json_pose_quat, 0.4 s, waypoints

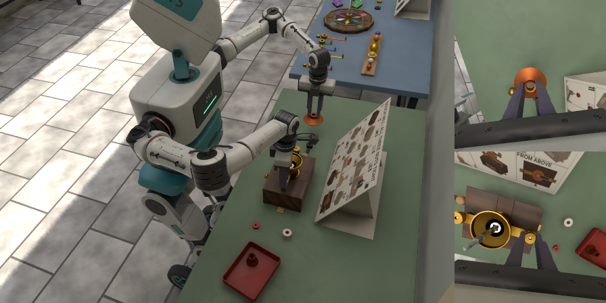R 431 -71 130, 0 0 -100, 15 -99 0, 23. L 436 324 108, 0 0 -100, 100 1 0, 25. Base. Camera 650 -856 1093, -33 62 -71, 92 39 -8
{"right": {"position": [0.431, -0.071, 0.130], "rotation": [0.000, -0.997, -0.078, 0.000], "gripper": 0.023}, "left": {"position": [0.436, 0.324, 0.108], "rotation": [0.001, -0.703, -0.712, 0.000], "gripper": 0.025}, "base": [0.000, 0.000, 0.000]}

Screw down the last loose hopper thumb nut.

{"right": {"position": [0.430, -0.072, 0.130], "rotation": [0.000, -0.920, 0.393, 0.000], "gripper": 0.013}, "left": {"position": [0.436, 0.323, 0.108], "gripper": 0.014}}
